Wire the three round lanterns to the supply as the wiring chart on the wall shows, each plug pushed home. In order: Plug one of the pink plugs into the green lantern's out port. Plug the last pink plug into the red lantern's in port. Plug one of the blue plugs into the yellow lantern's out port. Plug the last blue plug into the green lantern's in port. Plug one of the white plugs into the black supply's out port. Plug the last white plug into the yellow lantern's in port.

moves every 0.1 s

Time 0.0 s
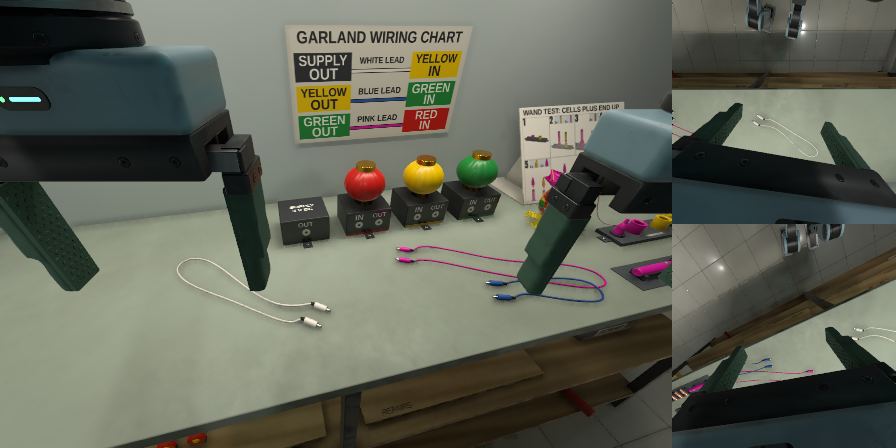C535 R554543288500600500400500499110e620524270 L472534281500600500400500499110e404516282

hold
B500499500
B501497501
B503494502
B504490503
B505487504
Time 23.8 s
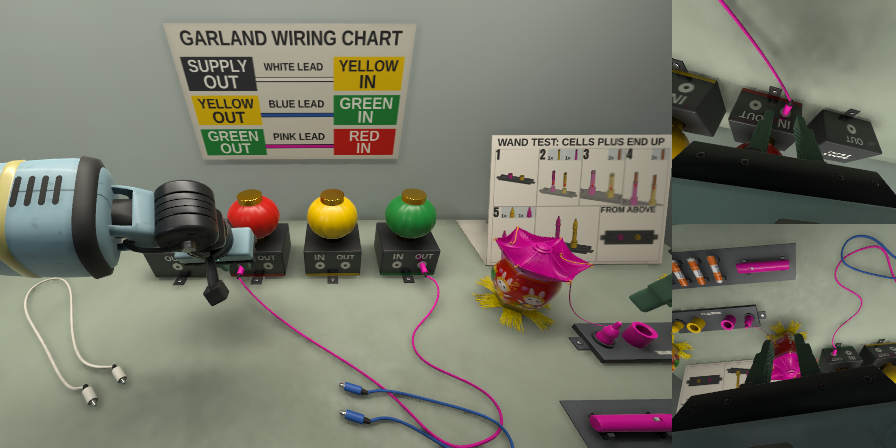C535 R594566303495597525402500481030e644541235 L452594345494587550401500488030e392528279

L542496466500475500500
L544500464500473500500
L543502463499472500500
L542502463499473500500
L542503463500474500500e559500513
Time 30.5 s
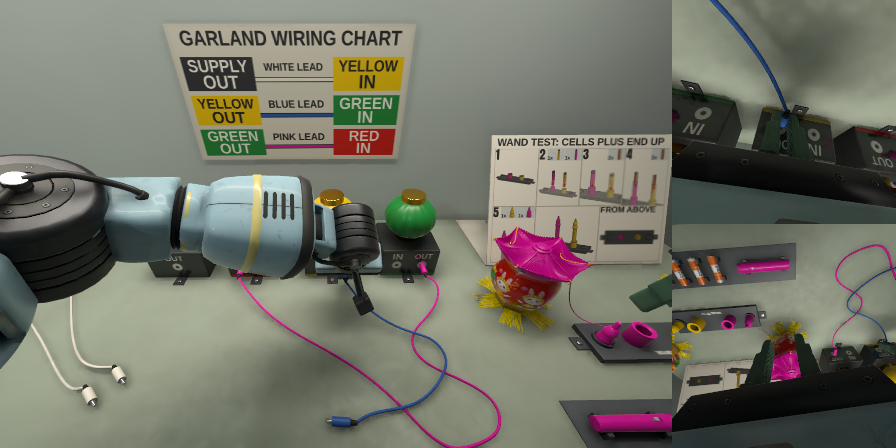C535 R594566303495597525402499481030e644541234 L504605351498587550400500497011e437534294

L500500507
L500500508
L499500509
L499500509
L499501509
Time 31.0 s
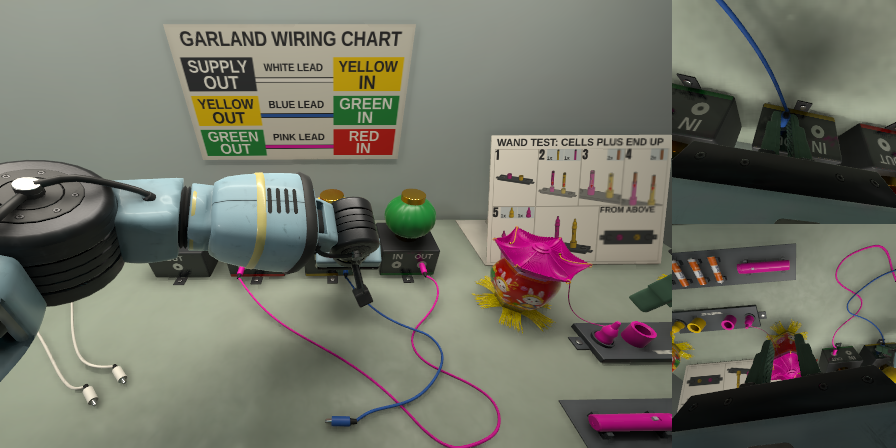C535 R594566303495597526402500481030e644541235 L504605355498587549400500497011e439535295

L499501509
L499500507
L499500501
L499499497
L499499496
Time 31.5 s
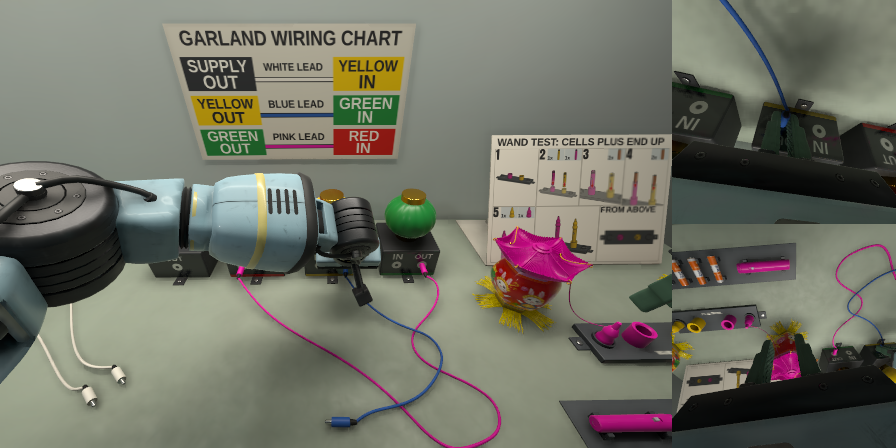C535 R594566303495597525402499481030e644540234 L504605355499586550400500497011e438535294

hold
hold
L499499497499500500519
hold
hold
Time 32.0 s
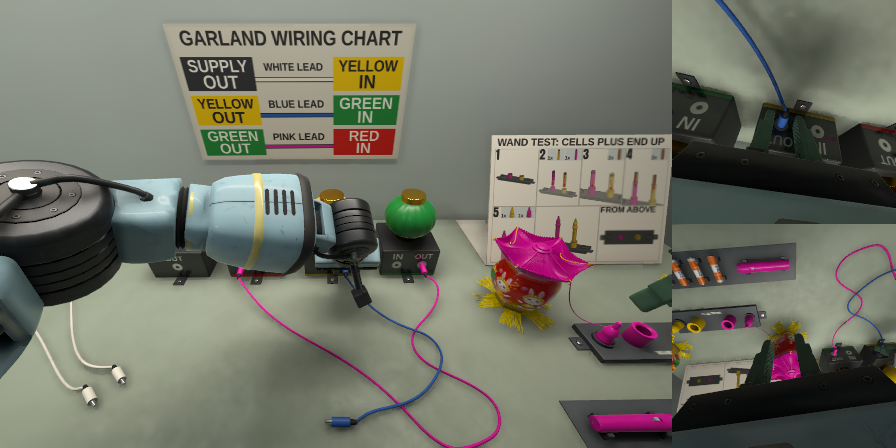C535 R594566303495597525402499481030e644541234 L504605355499587550400500498027e438535295

hold
hold
hold
hold
L501495497
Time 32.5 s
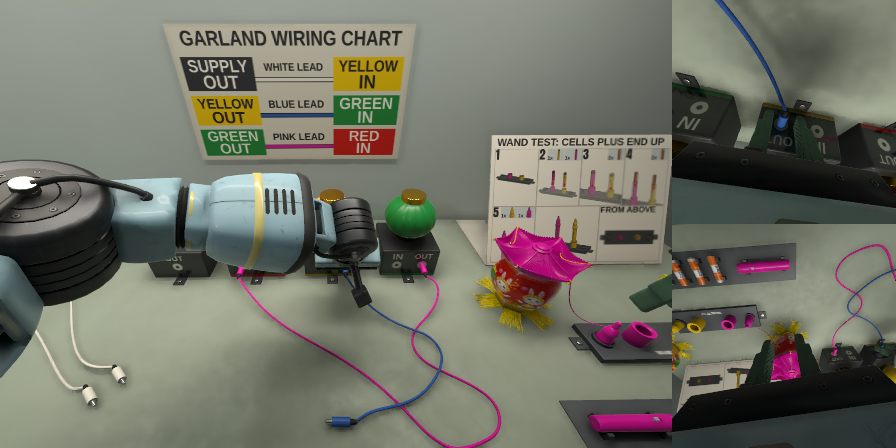C535 R594566303495597525402499481030e644541234 L504605354499587550400500497030e438535295

L501488494
L501478488
L501473481e494476495
L501474473e492475494
L500480467
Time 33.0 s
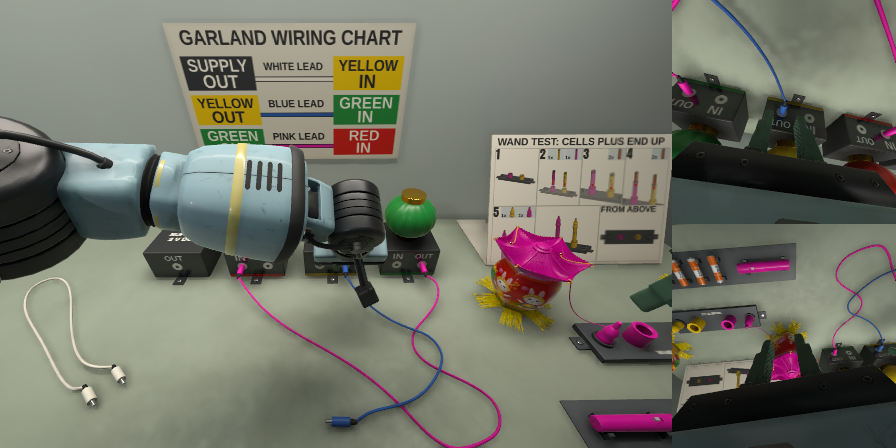C535 R594566303495597525402499481030e644540234 L504592344499587550400500498030e435526293

L500487471
L500494481
L500499491
hold
L500500500
hold
B500499500
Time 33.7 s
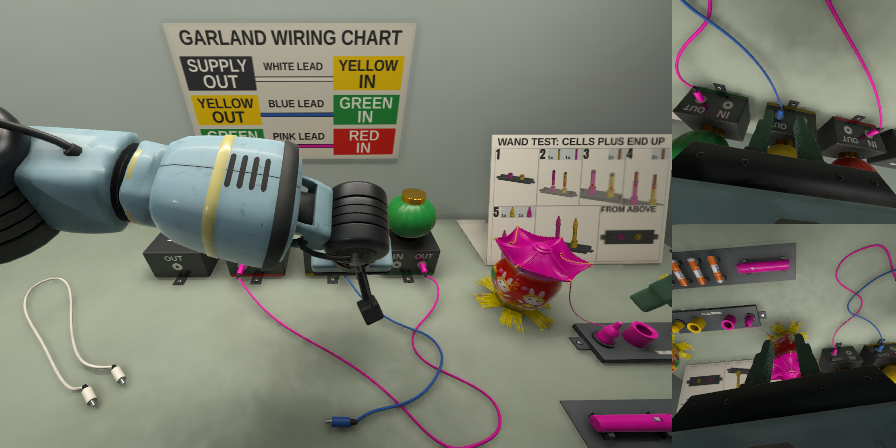C535 R594566303495597525402499481030e644540234 L504590337499587550400500497030e433522291

B500495500
L501500500 B500489500
B501481500
B501474500
R502501500500500500500 B501470500
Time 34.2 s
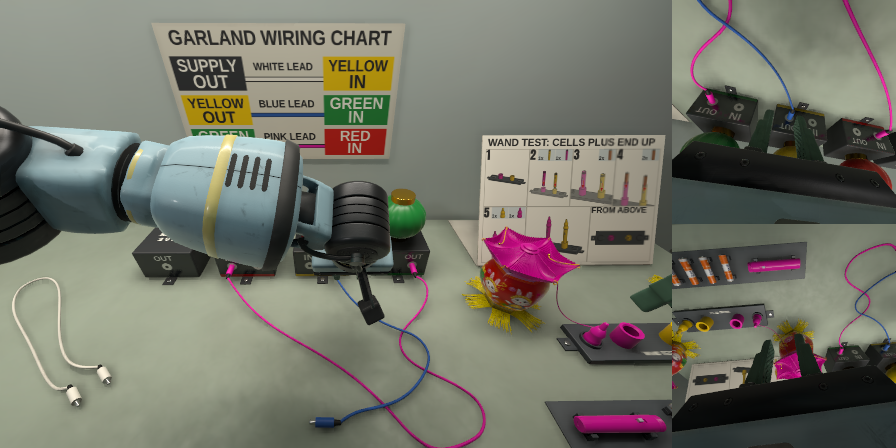C535 R594565303495597525402500481030e644540234 L505590337499587550400500498030e433522291

B501469500
B500471500
B500475500
B500481500
B501488500
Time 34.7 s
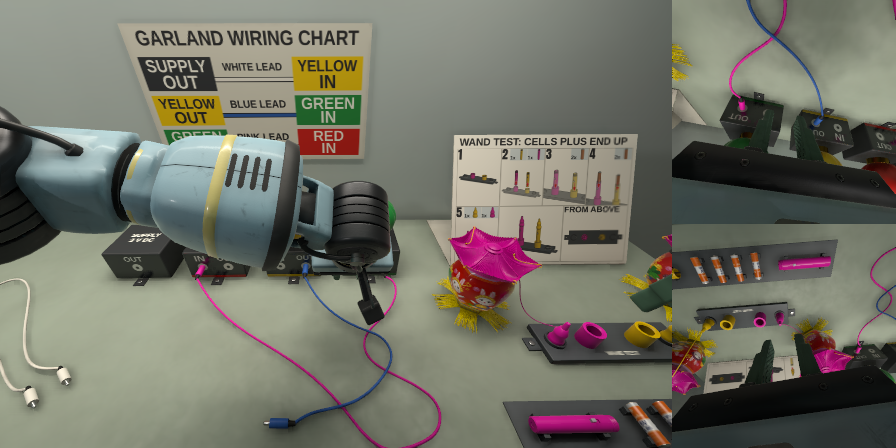C535 R594566303495597526402500481030e644540235 L504590337499587550400500497030e433522291

hold
hold
hold
hold
hold
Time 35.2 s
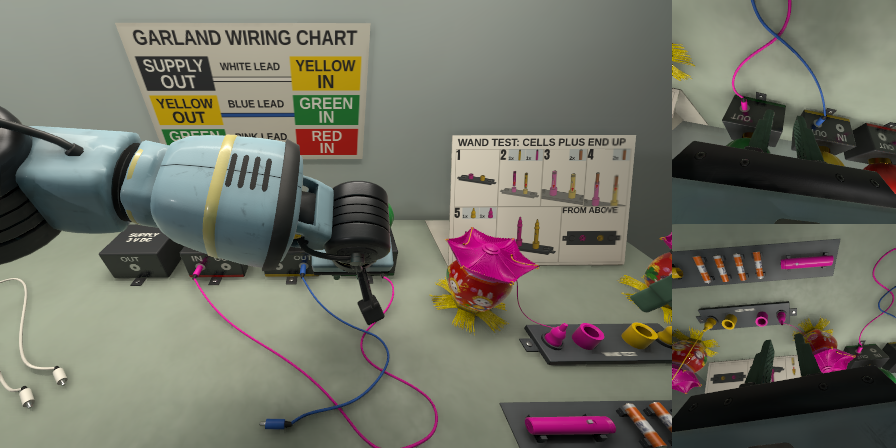C535 R594566303495597526402500481030e644540234 L505590337499587550400500497030e433522291

hold
hold
L497500495500496500500
L494500489500490500500
L489502481500482500500
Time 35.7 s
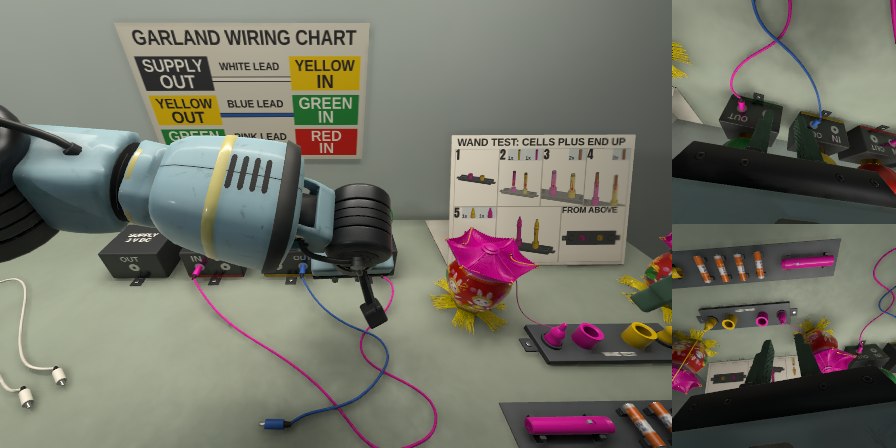C535 R594566303495597526402500481030e644540234 L503590335495587550400500491030e433521291

L484504475500476500500
L480504469500471500500
L478504465500469500500
L479505464500468500500
L480506463499468501500e508497499
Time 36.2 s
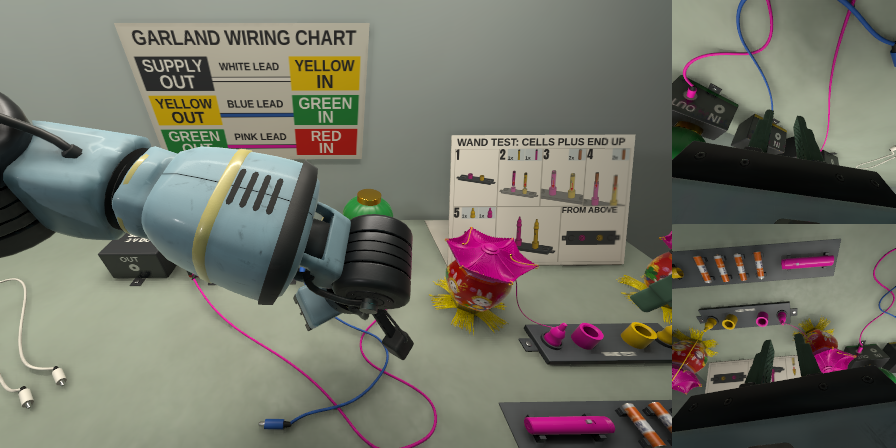C535 R594566303495597526402500481030e644540234 L493592318471587541419501441030e436519291

L480506463499467501500
L480506463500467500500
L481507462500467500500
L482507463499468500500
L483507465499470500500
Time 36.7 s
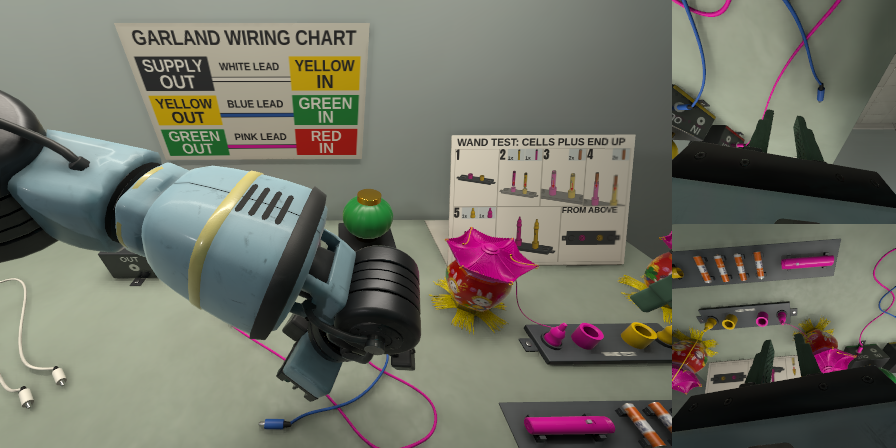C535 R594566303495597526402500481030e644540234 L483596297453587517467501406030e437520291

L484508468500473500500
L489506476500479501500e496500500
L493503484499486501500
L497501493
hold
